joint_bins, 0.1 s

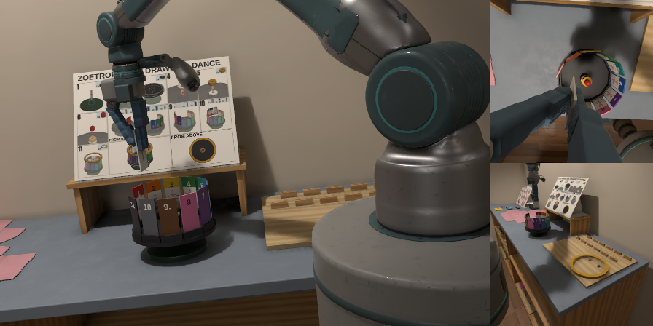R joints -47 46 68 -1 66 -121, 500 492 992, 0 -1 -100, -21 -98 1, 2. Torso joints 179. Base. Camera -696 223 1213, 97 4 -23, 1 -99 -11

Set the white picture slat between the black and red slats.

125 134 127 128 123 116 0 128 128 128 128
